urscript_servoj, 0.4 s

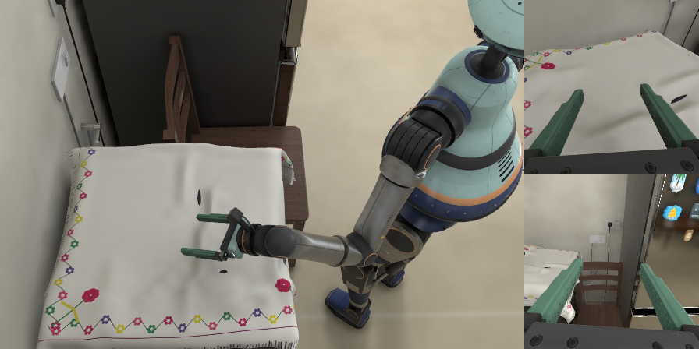R joints 40 55 45 143 -70 90 29, 281 -230 1391, 74 66 -14, 66 -75 -5, 80. L joints -9 27 73 111 -127 79 -26, 305 657 1084, 79 34 -50, 40 -92 0, 80. Torso joints 445. Camera -126 1014 2263, 31 -42 -85, -73 -68 7
servoj([0.7031, 0.9644, 0.7877, 2.4977, -1.2207, 1.5708, 0.5046]) # right
rq_move(0) # right
servoj([-0.1626, 0.4711, 1.2775, 1.9376, -2.2118, 1.3818, -0.4542]) # left
rq_move(0) # left
set_torso([0.445])

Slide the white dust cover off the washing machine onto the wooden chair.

servoj([-0.1581, 0.4714, 1.2624, 1.9243, -2.2554, 1.3619, -0.4325]) # left
